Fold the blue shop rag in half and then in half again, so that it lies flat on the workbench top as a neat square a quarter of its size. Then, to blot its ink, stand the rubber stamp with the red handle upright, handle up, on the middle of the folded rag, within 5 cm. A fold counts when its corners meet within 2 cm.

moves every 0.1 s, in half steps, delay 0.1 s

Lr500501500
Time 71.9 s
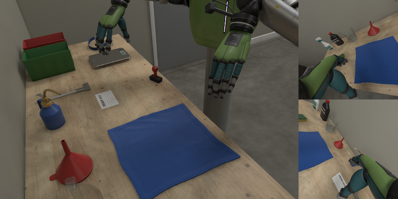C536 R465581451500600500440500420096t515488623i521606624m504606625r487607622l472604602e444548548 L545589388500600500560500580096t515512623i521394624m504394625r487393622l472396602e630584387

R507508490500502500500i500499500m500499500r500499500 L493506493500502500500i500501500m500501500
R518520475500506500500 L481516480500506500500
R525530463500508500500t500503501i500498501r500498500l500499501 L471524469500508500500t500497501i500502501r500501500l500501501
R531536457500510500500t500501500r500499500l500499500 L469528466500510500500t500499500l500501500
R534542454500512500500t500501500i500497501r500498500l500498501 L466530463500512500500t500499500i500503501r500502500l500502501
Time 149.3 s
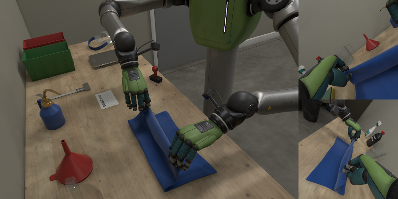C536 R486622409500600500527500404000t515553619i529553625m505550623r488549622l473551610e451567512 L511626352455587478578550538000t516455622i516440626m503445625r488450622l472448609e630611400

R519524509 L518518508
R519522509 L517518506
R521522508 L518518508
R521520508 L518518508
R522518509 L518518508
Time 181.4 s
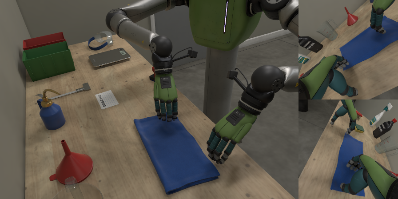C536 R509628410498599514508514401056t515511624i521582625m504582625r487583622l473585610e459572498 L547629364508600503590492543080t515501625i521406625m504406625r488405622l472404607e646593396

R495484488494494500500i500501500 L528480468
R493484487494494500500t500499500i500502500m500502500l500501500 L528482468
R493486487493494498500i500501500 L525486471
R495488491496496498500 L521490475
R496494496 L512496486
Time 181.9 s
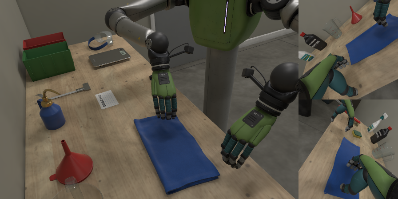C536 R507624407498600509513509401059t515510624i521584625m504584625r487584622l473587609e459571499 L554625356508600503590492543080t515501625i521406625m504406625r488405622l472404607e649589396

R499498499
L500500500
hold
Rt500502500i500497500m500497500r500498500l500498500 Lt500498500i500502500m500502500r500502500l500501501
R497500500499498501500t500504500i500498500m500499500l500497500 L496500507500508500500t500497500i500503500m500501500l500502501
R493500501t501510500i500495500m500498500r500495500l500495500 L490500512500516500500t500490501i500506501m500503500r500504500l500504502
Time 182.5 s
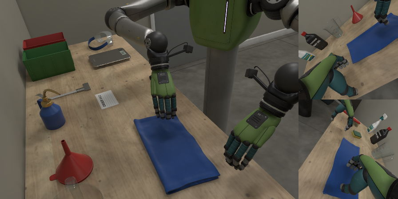C536 R507623407498600508514509401056t515512624i521582625m504583625r487583622l473585610e458571499 L554624356508600503591492541077t515499625i521407625m504407625r488407622l472406607e649589396

R490498501499498499500t500503500m500496500l500498500 L485500516501520501500t500497500i500503500m500503500l500502501
R489498502499498499500t500507500i500496500m500497500r500495500l500496500 L485498519501520501500t500495500i500504500r500505500l500503501
R487498501499496499500t499500500i500498500m500499500r500498500l500499500 L484498521499524501500t501486499i500509500m500505500
R487498501t500501500m501500500r500498500l500497500 L482498522499526501500t500499499i500503500r500503500l500504501
R486500502499498501500t501510499i500494500m500496500 L481498523501526501500t500500499i500502500m500502500r500503500
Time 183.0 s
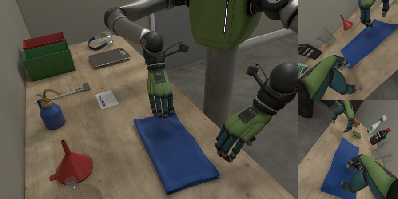C536 R504623407499600507516507402046t515518624i521578625m504580625r487578622l473580610e457572501 L550624361507600501598493521057t516486625i521417626m504412625r488412622l472411609e647591395

R486498502497496500500t500499500i500498500m500498500l500500499 L479498525501528501500t500496500i500505500m500505500r500504500l500504500
R486498502t500502500i500498500m500499500l500499500 L479500528501530501500t500499500i500502500m500502500r500501500l500502500
R484498501499496499500t500494500i500502500m500499500 L478498529500532503500t500497500r500505500l500504500
R484500501t500497500 L478498529500534503500t500490499i500505500m500504500
R483500502497496500500 L476500530501534501500t500498500i500503500m500505500l500504500
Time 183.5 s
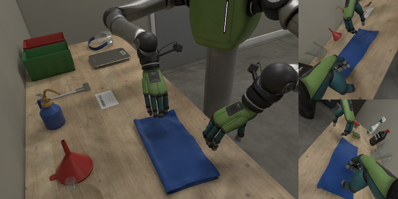C536 R500623407499600506520506402043t515519624i521576625m504577625r487577622l473578609e456572504 L544624369506600500599494491053t515485624i521419626m504416625r488418622l472416609e641593394

R483500502497496500500 L475500532501534501500m500505500r500503500
R486500502497496500500 L475496532500534503500t500499500i500502500m500501500r500505500l500504500
R486502502497496500500 L475496534500536503500t500491499i500505499m500501499
R483504502500494500500 L473498536500538500500t500501500i500501500m500501500
R482504501500496500500 L472498534500534500500t500496500i500504500m500504500
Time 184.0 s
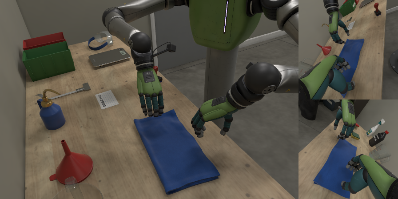C536 R495623408499600504524504403043t515518624i521576625m504576625r487577622l473578610e454573507 L537623378504600498591496458040t515478624i521425625m504420625r488423622l472421609e632597392

R483504499497496500500e495498510 L470496536501532501500t500504500i500499500
R484504501497496500500 L470496539501528501500t500502500
R484506501497496500500 L469496540501524501500
R484508501499496499500 L470498539501522501500
R484510501499496499500 L472500537501522501500
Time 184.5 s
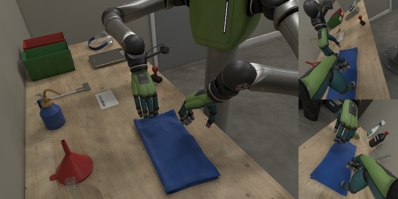C536 R491625408499600502528502404043t515518624i521576625m504576625r487577622l473578610e453574509 L529622388502600498577497436043t515482624i521424625m504424625r488424622l472421609e621599392

R486512500499496499500 L472500537501522501500
R486512500499496501500 L470502539501524499500
R487512498499496501500 L470504536501522499500
R489514500499496499500 L472504534501522501500
R492514500 L476508533501522501500
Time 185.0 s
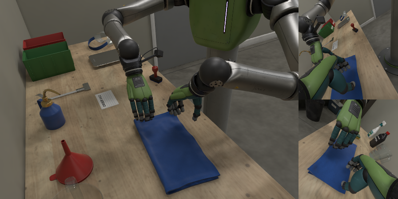C536 R487628408499600500531500405043t515518624i521576625m504576625r487577622l473578610e453576510 L521623398501600499562498421043t515482624i521424625m504424625r488424622l472421609e610601392

R492514500500498500500 L476510533501522501500
R493514501499498501500 L476512530501520501500
R494514500497498500500 L479514528500520500500
R496514501499498499500 L482516525500520500500
R497514500 L484518523501518501500
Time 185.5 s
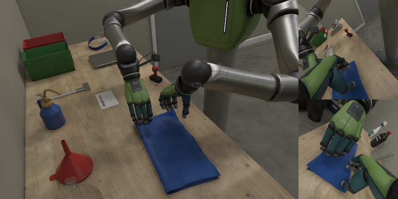C536 R486632408500600499533499406043t515518624i521576625m504576625r487577622l473578610e453578511 L515627407501600499545499411043t515482624i521424625m504424625r488424622l472421609e601603394

R499514499 L487520521501514501500
R499514499 L487522518500512500500
R500512500 L490522515500508500500
R501512501 L491522517500504500500
R501512501 L492522512500504500500
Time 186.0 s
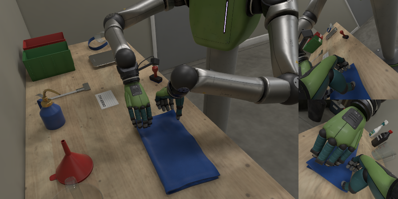C536 R485635408500600499533499406043t515518624i521576625m504576625r487577622l473578610e453580511 L511632412500600500536500407043t515482624i521424625m504424625r488424622l472421609e596605396

R500510500 L491522511500504500500
R501510499 L493520510
R501508499 L495516510500502500500
L497510506
hold
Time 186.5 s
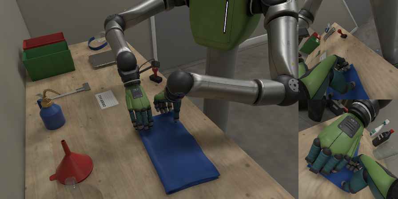C536 R486638408500600499533499406043t515518624i521576625m504576625r487577622l473578610e454582511 L510637414500600500533500406043t515482624i521424625m504424625r488424622l472421609e595607398

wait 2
R500504500 L500504500
R500510500 L500510500
R500512500 L500512500
R500508500 L500510500
R500506500 L500508500
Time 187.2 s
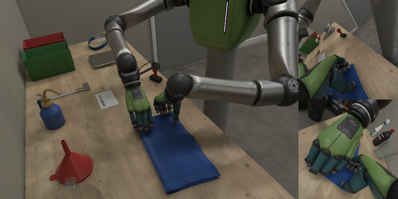C536 R486639408500600499533499406043t515518624i521576625m504576625r487577622l473578610e454583511 L510639414500600500533500406043t515482624i521424625m504424625r488424622l472421609e595608398

R500506500 L500506500
R500508500 L500506500
hold
R500506500 L500504500
hold
Rt500501500r500496500l500496500 L500506500t500497500i500501500r500505500l500505500
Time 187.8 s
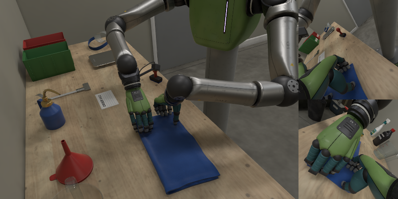C536 R486640408500600499533499406043t515518624i521576625m504576625r487577622l473578610e454583511 L510640414500600500534500406043t515482624i521424625m504424625r488424622l472421609e595608398

Rt500508499i500496500m500499500r500494500l500495500 Lt501490499i500505500m500503500l500506500
Rt501516498i500492499m500497500 Lt501482497i500508499m500505499
Rt501520496i500490498m500495499 Lt501481496i500510499m500506499r500503500l500503500
Rt501517496i500490498m500494499r500497500l500497500 Lt501484496i500510498m500506499r500504500l500503500
R499506501t501511497i500492499m500494499r500496500l500495500 L501504499t501492498i500507499m500505500r500505500l500505500
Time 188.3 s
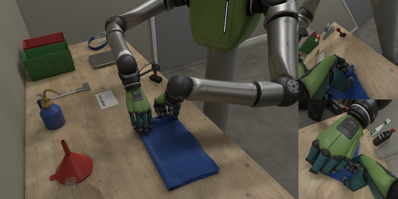C536 R486641407500600499533499406019t516536621i521567624m504571624r488571622l473573610e454583511 L510640414500600500534500406017t516464621i521433624m504430624r488430622l472428609e595608398

Rt500503500i500496500m500496500r500495500 Lt500499501i500503500r500505500l500505500
R499506501t499498502m500498501r500495500l500495500 L501504499t500504502i500501501r500504500l500504500
Rt499495502i500499500 L500506500t500505502i500500501m500501501r500504500l500504500
Rt499495502m500499501r500497500l500497500 Lt500505502
Rt499495502i500500501
Rt499494502i500501501r500501500l500501500 Lt499506502i500497501m500499501r500498500l500498500
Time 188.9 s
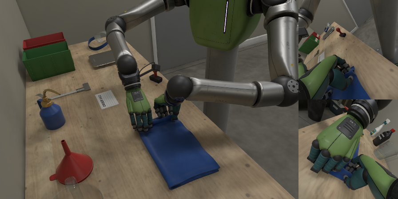C536 R486641407500600499533499406018t516533623i521565625m504568625r488564622l473566610e454583511 L510641414500600500534500406016t516467623i521436625m504434624r488437622l472435609e595608398

Ri500503501m500501501r500501500 Lt499506502i500498501m500501501r500497500l500497500
Rt500502500i500499500m500499500r500498500l500499500 L500506497t499506502i501498501r500497500
Rt501509498i500496499m500497500 Lt500503501r500501500l500502500
Rt501516495i500492498m500495499 L501506499t501493498i500502499m500501499r500505500l500505500
Rt501516495i500492498m500495499l500498500 L501506499t501486496i500506498m500503499
Ri499492498m500496499r500498500 Lt501484495i500508498m500504499
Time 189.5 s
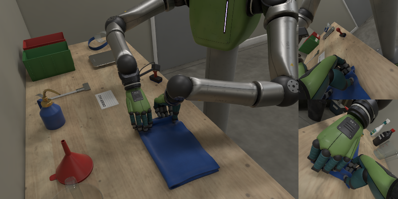C536 R486641407500600499533499406011t516539622i521564625m504566625r488563622l473565610e454583511 L510640414500600500534500406017t515468624i521437625m504435625r488437622l472436609e595608398

Rm500496499l500498500 Lt501486495i500508498
Rt502510496i499491498m500496499r500498500 Lt501488496m500503499
R499506501m500496499r500498500l499498500 Li499507498r500501500l501501500
Rt502510496m500496499
Ri500491497m500496499 Lt501488496m500503500r500502500l500502500
Rm500496499 Li500508498
Rr500499500
Lt502488495i500509498m501504499r500502500
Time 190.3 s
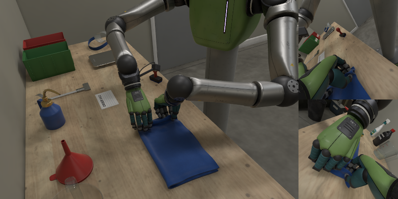C536 R486641407500600499533499406006t515542621i521562625m504563624r488560622l472562610e454583511 L510640414500600500534500406006t516460622i521440625m504439624r488442622l472440609e595608398

Lt502487495l500501500
R499508501
Rm500496499 L501506499m500504499
Li499509497r500502499
Rl500499500
Ll501501500
Li500509497r500501500
R499504501503500500500 L500504500t502486495
R497500503506502500500 L500500500500502500500
R497496506 L500494503
R497492508t502511496r500499500 L498492507
R494490514 L495492515i500510497m500504498
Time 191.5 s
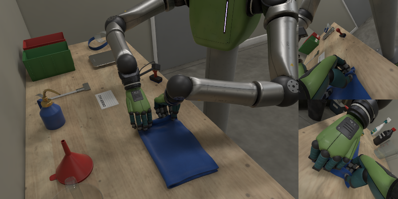C536 R486640408500600501533501406006t515542621i521562625m504563624r488560622l472561610e454582511 L510640415500600500533500406006t516460623i521440625m504439625r488443622l473442609e595608398

R491492522 L491494522r500501500
R488494531m500496499 L488494531
R486496538 L487496536t501486494i499510497
R486496541r500499499 L487498539l500501500
R487496539 L487498539
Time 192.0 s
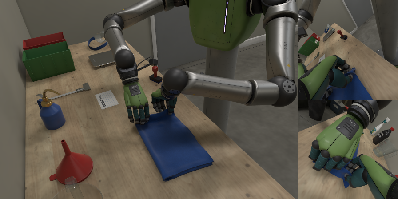C536 R483638416500600501533501405005t515542622i521562625m504563625r488559622l472561610e450582520 L507638422500600500533500405005t516460623i521440625m504439624r488443622l473442609e592609400

R487496536i500491498 L489498535
R489496532 L490496531
R491494525 L492494524
R492492518t502512496i499490497m501495499r500499500l500499500 L492490518
R497488508 L495488510
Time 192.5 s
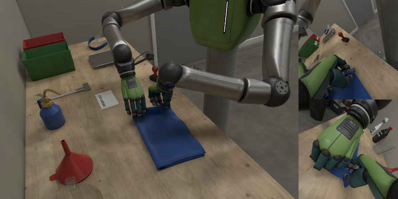C536 R480637425500600501533501405005t515542622i522562625m504562625r488559621l472561610e448581528 L504637431500600500533500405005t516460623i521440625m504439624r488443622l473442609e588610402

R500484500504500502500 L500484500501500501500m501504499
R502482493t502513495i499489497m500495498r500499500l500498500 L503482492504500502500
R503480486504500502500r500498500e501480477 L506480486506500500500r500501499
R506478480504500502500 L506478480504500502500
R509474475504500502500m500494498 L508476476504500502500
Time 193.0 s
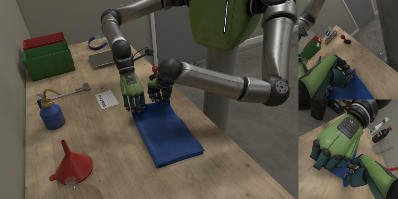C536 R480632423499600504533504406005t515542622i521561626m504562625r487557621l472558610e448577524 L504632429499600503533503405005t516460623i521440625m504440625r488443622l473442609e589609400

R508474473504500502500 L509474475504500502500r500501500
R510474469504500502500t502514494 L511474471504500502500
R510476469506500503500 L511476471504500502500
R509478472i499489496l500499500 L509480472504500502500t501485494
R506486480503500500500 L508486479503500500500
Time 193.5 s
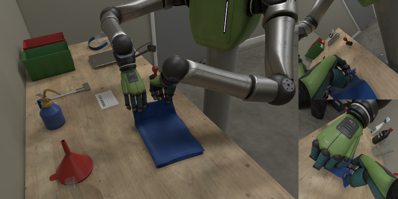C536 R483625416497600508533509406005t515541622i521561626m504561625r488556621l472558610e450573514 L507625422497600507533508406005t516460623i521440625m504439625r487443622l473442609e591606398

R503494492 L505494490
hold
R500500500
hold
hold
hold
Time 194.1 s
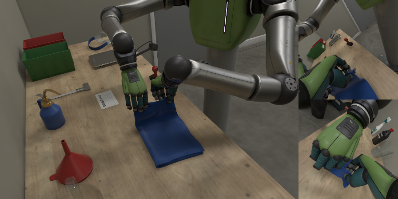C536 R483624414497600509533509406005t515541622i520561625m504561625r488556621l472557609e451573513 L508624420497600508533508406005t516460623i521440625m504439625r487443622l473442609e592605397

R502496493501500501500 L502494496503500500500
R505490485503498503500 L506490489504500502500
R508488479503498503500 L509488481504500502500
R511490476504500502500 L509490478504500502500
R512490475504500502500 L511490476504500502500
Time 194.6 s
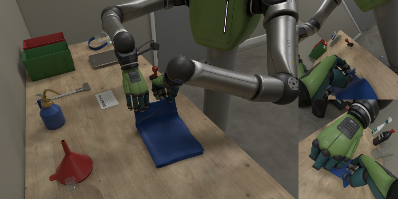C536 R485622410495599511533512406005t515541623i520561625m504561625r488556621l472557609e453571507 L509622417496599511532512406005t516460623i521440625m504439625r487443622l473442609e593605397

R514490474504500502500 L514490474504500502500m500505498
R515492472504500502500 L515492472504500502500
R515496472506500503500 L517496471504500502500
R515500469 L517500471504500502500
R515502469503500503500 L515502472504500502500
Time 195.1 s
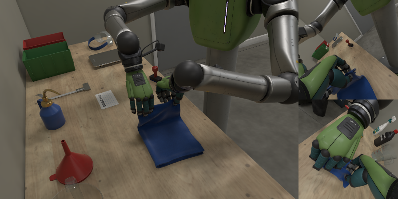C536 R489620402494599516533517407005t515541623i520561625m504561625r488556621l472557609e459569498 L513620409494599515532516407005t516460623i521440625m504440625r487443622l473442609e596604395

R512506472504500502500e524492467 L515506472504500502500
R511510473504502502500 L512510472504500502500
R511514473504502502500 L511514473504500502500
R511516473504500502500 L512516475504500502500
R511518476 L511518476
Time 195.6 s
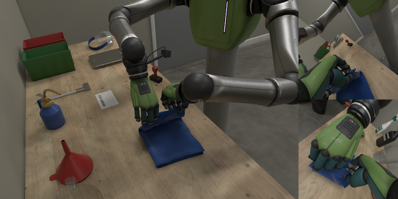C536 R492623395493598520532521408005t515541623i520561625m504561625r488556621l472557610e466569489 L516623402493598519532521408005t516460623i521440625m504440625r487443622l473442609e599604395

R511518479 L509518478
R508518482 L509516481
R508518482 L508516482
R506518483 L506518483
R505516485 L505518485
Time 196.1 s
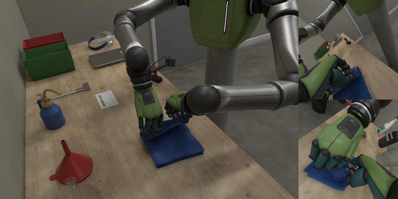C536 R495628390492598520532521408005t515541623i520561625m504561625r488556621l472557610e471572484 L519628397493598520532521408005t516459623i521439625m504440625r487443622l473442609e601604395

R503512486 L505514487
R505510487 L505510490
L503506494
hold
hold
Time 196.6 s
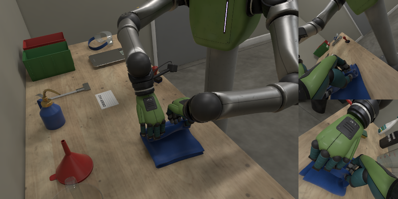C536 R495630388492598520532521408005t515541623i520561625m504561625r488556621l472557609e474573482 L519630394493598519532521408005t516459623i521439625m504440625r487443622l473442609e601604395

R500502500
L500500500
R502502496 L500502494
R504502493 L502504487501498499500
R506504492 L505504485
R503506492 L506504486500500500500
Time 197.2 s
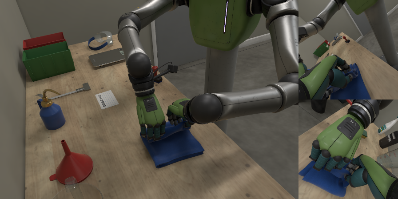C536 R496631386492598520532521408005t515541623i520561625m504561625r488556621l472557609e475573481 L520631393493598520533521408005t516459623i521439625m504440625r487444622l473442609e601604395

R502506493 L505506487r500501500
R502506493 L503506489
R502506493 L503506492
R502506496 L503504494
R500502497 L502502496
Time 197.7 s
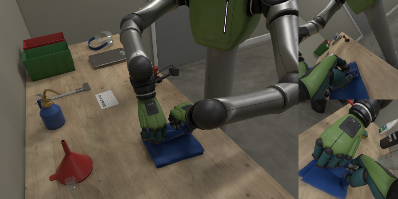C536 R497633384492598520532521408005t515541623i520561625m504561625r488556621l472557609e477574479 L521633390493598520533521408005t516459623i521439625m504440625r487444622l473442609e601604394

hold
L500500500
hold
hold
R500502497 L502502496
R500504494 L503504492
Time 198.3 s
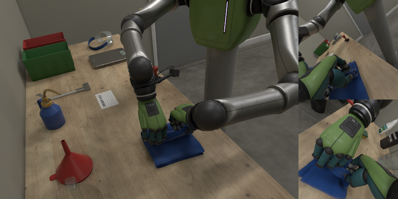C536 R497633384492598520532521408005t515541623i520561625m504561625r488556621l472557610e478574479 L521633389493598520533521408005t516459623i521439625m504440625r487444622l473442609e600604394

R502504490 L506506489
R503506492 L508506488
R503508492 L506508486
R503508492 L505508487
R503508492 L505508490
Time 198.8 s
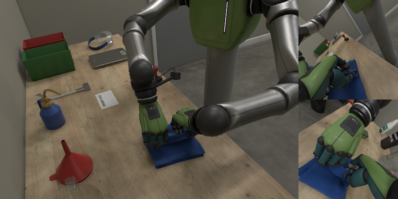C536 R497634382492598520532521408005t515541623i520561625m504561625r488556621l472557609e481575477 L522635386493598520533521408005t516460623i521439625m504440625r487443622l473442609e600603394

R502508493 L505508490
R500506494 L503506492
R500504497 L502504496
L501504499
R500502500
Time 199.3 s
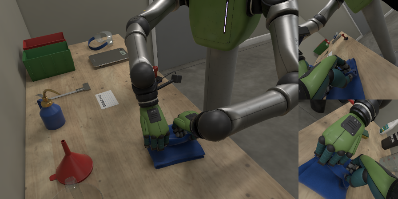C536 R498636381492598520532521408005t515541623i520561625m504561625r488556621l472557610e483576476 L523636384493598520532521408005t516460623i521439625m504440625r487443622l473442609e600603394

hold
L500500500
hold
R499500501499500499500 L500498500
R497494503499502499500 L500492503499502501500
R496490507500504500500 L497486506499504501500
R495482513500504500500 L495482510500506500500
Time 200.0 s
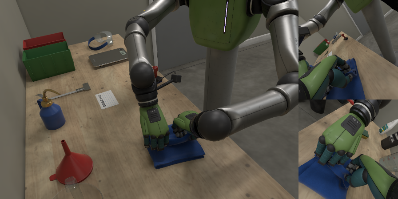C536 R498635381493598519532520407005t515541623i520561625m504561625r488556621l472557609e481576477 L523635384493598519531521407005t516460623i521439625m504440625r487443622l473442609e600603394

R494478517500504500500e473484517 L495480515
R494474520500504500500 L497474517500504500500e502488493
R496474520500504500500 L497472517500506500500e503480489
R495474518500506500500 L497472517e503478489
R494472517500506500500 L495474518500504500500
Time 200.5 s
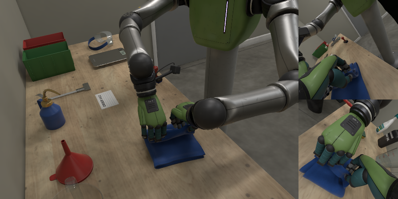C536 R497629386494598519528520406005t515541623i520561625m504561625r488556621l472557609e474571482 L521629389494598520527521406005t516459623i521439625m504440625r487443622l473442609e600599392

R495474513501504499500 L498476513500504500500
R497480508501504499500 L498480507500506500500
R498486504500504500500 L500484500e496486493
R500490500500504500500 L502488496500504500500
R502494496 L503494492e500482492
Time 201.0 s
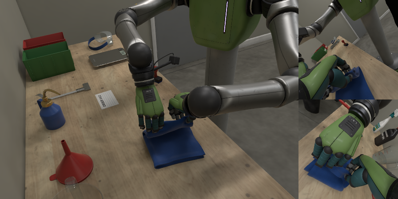C536 R496623388495598519524520405005t515541623i520561625m504561625r488556621l472557609e471569483 L521623391495598519523520405005t516459623i521439625m504440625r487443622l473443609e599596391

R500498494 L503498489
R500502494 L505500490
R500502494 L504502493
R500502497 L503502494
hold
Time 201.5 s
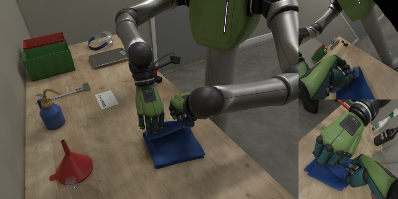C536 R496623387495598520523520405005t515541623i520561625m504561625r488556621l472557609e473569482 L522623388495598519522520405005t516459623i521439625m504440625r487443622l473442609e599594390

hold
hold
R497500500501502501500 L503502497501500499500
L504502493
R496500498501502501500 L505502490
R494500500 L505502490
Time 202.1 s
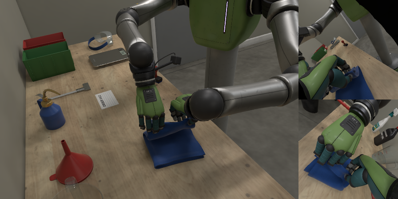C536 R496623387495598520522521405005t515541623i520561625m504561625r488556621l472557609e473569482 L522623387495598520522521405005t516459623i521439625m504440625r487442623l473442609e599594390

L503502492
L502500493
hold
L503500497
R496500501
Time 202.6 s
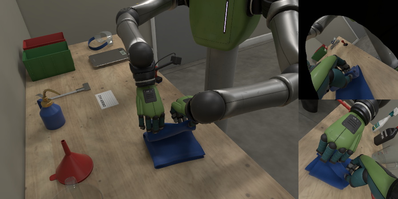C536 R496623387495598520522521405005t515541623i521561625m504561625r488556621l472557609e473569482 L522623386495598520522521405005t516459623i521439625m504440625r487442623l473442609e598594390

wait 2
R496506501 L504504499
R496512501500500500500 L506510497
R497518500 L504514496
R496518498 L504518496501498499500
R496520498 L504520496
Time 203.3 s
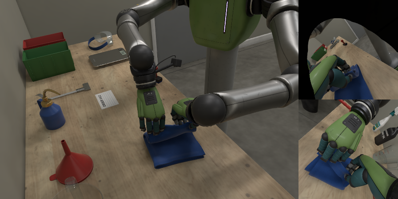C536 R497626387495598520522521405005t515541622i521561625m504561625r488556621l472557610e474570482 L523626385495598521523521405005t516459623i521439625m504439625r487441623l473442609e599595390

R496522496 L504522496500500500500r501506498
R496522493 L504522493e503500500
R498522489 L504522493
R499522487 L505520490
R499520487 L505520490
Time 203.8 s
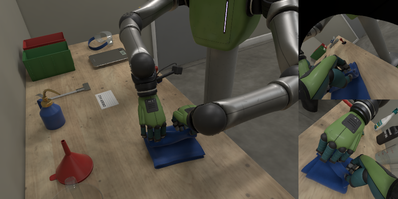C536 R497631384495598520522521405005t515541622i521561625m504561625r488556621l472557609e477573480 L523631384495598521522521405005t516459623i521439625m504440625r487443623l473442609e598595390

R498518486 L505520490r500504498
R499516484 L505518490
R500514486 L506514492
R500512489 L504510493
R499510490 L503508494
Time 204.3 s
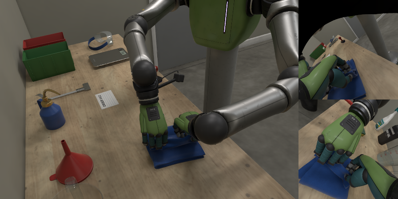C536 R498635381495598521522521405005t515541622i521561625m504561625r488556621l472557609e482575476 L524635381495598521523521405005t516459623i521439625m504440625r487444622l473443609e598596391

R497508494 L502506496
hold
R497504500
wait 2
R496498507 L498496504
R497492514500498500500 L495490510499500499500
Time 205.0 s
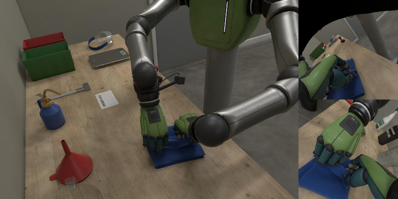C536 R498636380495598520522521405005t515541622i521561625m504561625r488556621l472557609e482575476 L524636381495598521523521405005t516459623i521439625m504440625r487444622l473443609e597596391

R492486521e471486519 L494484514
R491482525 L495480515
R488478528 L494478517
R488478531 L491476519
R486476532 L489474521500500500500
